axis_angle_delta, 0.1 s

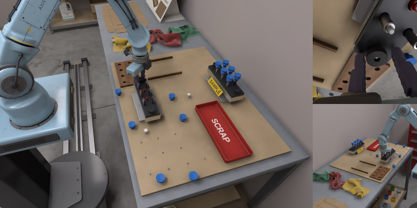R 497 100 95, 0 0 -100, -75 -66 0, 36. Base. Camera 368 -617 683, 18 66 -73, 96 -27 -2

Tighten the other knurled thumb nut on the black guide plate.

position: -0.8 0.5 -0.1; rotation: 0.00 0.00 1.00 29.0
base: 0.0 0.0 0.0
